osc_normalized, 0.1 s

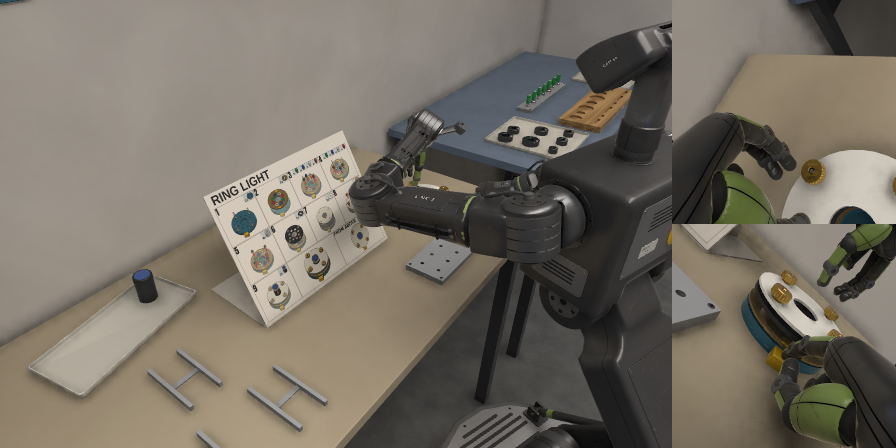R 412 -96 842, 26 19 -95, 77 55 32, 0, tips 33 78 94, 29 110 121, 5 40 64, -10 38 59, -22 38 55. L 571 10 933, 0 0 -100, -96 29 0, 37, tips 15 -21 124, 24 -73 125, 7 -73 125, -10 -40 66, -21 -40 59. Base. Camera -379 850 1614, 71 -44 -55, -54 -84 -2

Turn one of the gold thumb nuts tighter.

[0.000, 0.000, 0.000, 0.000, 0.000, 0.000, 1.00, 0.000, 0.000, 0.000, 0.000, 0.000, 0.000, 0.000, 0.000, 0.000, 0.000, 0.000, 0.000, 0.000, 0.000, 0.000, 0.013, -0.015, 0.004, -0.002, 0.001, 0.110, 0.23, 0.000, 0.000, 0.000, 0.000, 0.000, 0.000, 0.000, 0.000, 0.000, 0.000, 0.000, 0.000, 0.000, 0.000, 0.000, 0.000, 0.000, 0.000]
